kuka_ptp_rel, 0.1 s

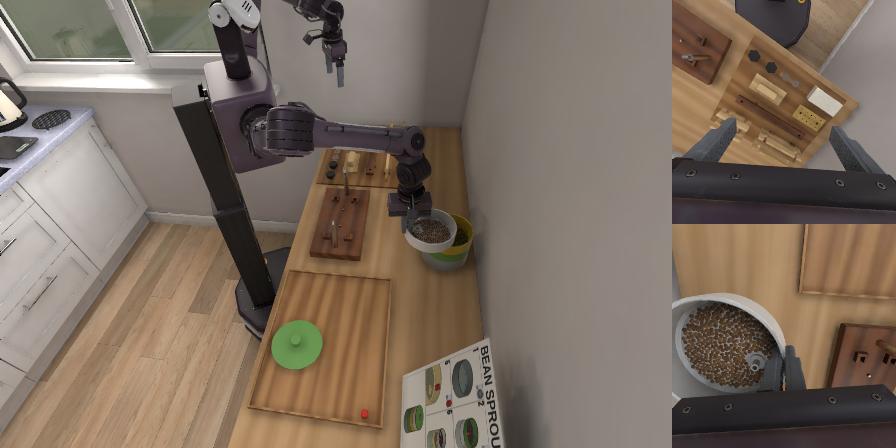R joints -3 124 -14 107 -63 28 40, 378 -496 182, -1 0 -100, -94 33 1, 3. L joints 155 28 -118 113 -76 54 167, 383 107 373, 0 0 -100, 0 100 0, 110. Torso joints 764. Base. Camera 10 -1100 956, 18 66 -73, 94 -33 -7

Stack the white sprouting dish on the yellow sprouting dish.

R: PTP_REL {A1 -5.02, A2 1.11, A3 3.94, A4 -2.73, A5 0.75, A6 1.15, A7 -0.61}
R: GRIP(0.0)
